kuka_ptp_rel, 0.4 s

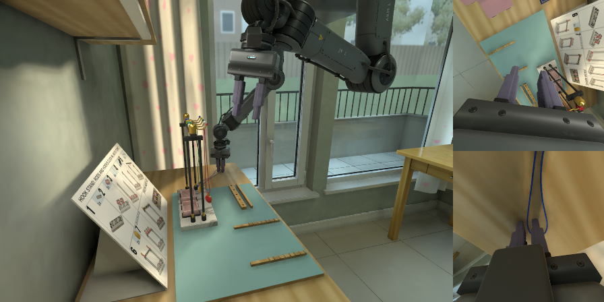R joints -8 5 15 57 -10 -50 -68, 266 -361 12, 0 0 -100, 88 -48 0, 13. L joints -16 -4 9 133 -1 -107 -134, 342 285 404, 16 0 -99, 81 -57 13, 34. Torso joints 770. Base. Camera 503 761 472, -22 -93 -30, -97 24 -2

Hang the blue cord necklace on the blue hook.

R: PTP_REL {A1 0.03, A2 -0.07, A3 -0.02, A4 -0.05, A5 -0.02, A6 0.14, A7 0.00}
R: GRIP(0.4)
L: PTP_REL {A1 0.01, A2 0.00, A3 0.05, A4 0.03, A5 0.00, A6 -0.04, A7 -0.06}
